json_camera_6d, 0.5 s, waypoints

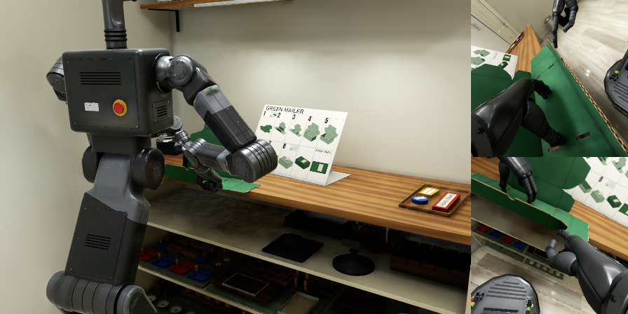R -124 138 1629, -27 89 35, 59 -14 80, 0, tips 37 83 87, 27 138 102, 5 40 63, -9 38 59, -21 38 54. L -165 70 1880, 10 95 29, -82 -8 56, 87, tips 15 14 121, 24 -90 125, 6 -86 125, -10 -40 66, -21 -39 60. Base. Camera 1367, -3 -97 -25
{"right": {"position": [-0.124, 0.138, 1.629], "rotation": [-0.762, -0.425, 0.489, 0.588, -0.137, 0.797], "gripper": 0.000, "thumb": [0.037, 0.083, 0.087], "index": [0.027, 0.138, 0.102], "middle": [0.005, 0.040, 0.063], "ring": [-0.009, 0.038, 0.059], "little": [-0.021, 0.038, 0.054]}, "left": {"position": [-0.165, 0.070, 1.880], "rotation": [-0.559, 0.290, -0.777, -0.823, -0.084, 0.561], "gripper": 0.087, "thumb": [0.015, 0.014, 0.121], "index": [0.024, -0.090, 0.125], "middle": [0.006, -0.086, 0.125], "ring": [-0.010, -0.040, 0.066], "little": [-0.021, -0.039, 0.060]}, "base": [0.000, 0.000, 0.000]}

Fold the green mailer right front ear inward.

{"right": {"position": [-0.093, 0.112, 1.676], "rotation": [-0.855, -0.411, 0.318, 0.390, -0.104, 0.915], "gripper": 0.000, "thumb": [0.037, 0.083, 0.087], "index": [0.026, 0.138, 0.103], "middle": [0.005, 0.040, 0.063], "ring": [-0.010, 0.038, 0.059], "little": [-0.020, 0.038, 0.055]}, "left": {"position": [-0.170, 0.084, 1.884], "rotation": [-0.557, 0.289, -0.778, -0.828, -0.120, 0.548], "gripper": 0.051, "thumb": [0.015, -0.016, 0.123], "index": [0.023, -0.077, 0.125], "middle": [0.006, -0.086, 0.125], "ring": [-0.010, -0.040, 0.066], "little": [-0.021, -0.039, 0.060]}, "base": [0.000, 0.000, 0.000]}
